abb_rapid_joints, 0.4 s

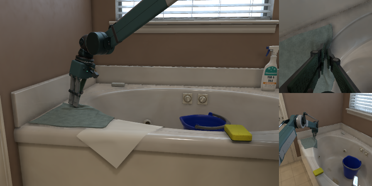R joints -10 81 116 10 77 -15, 1248 256 535, 19 20 -96, 41 -91 -11, 7. Torso joints 22. Camera 130 692 847, 78 -59 -23, -60 -80 0
MoveAbsJ [-9.5,80.6,115.9,10.1,77.4,-15.1], vmax, fine, tool0;
g_MoveTo 6.7;
Set_torso [21.9];

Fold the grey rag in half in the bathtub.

MoveAbsJ [-13.6,72.1,120.8,2.1,74.1,-23.3], vmax, fine, tool0;
g_MoveTo 7.7;
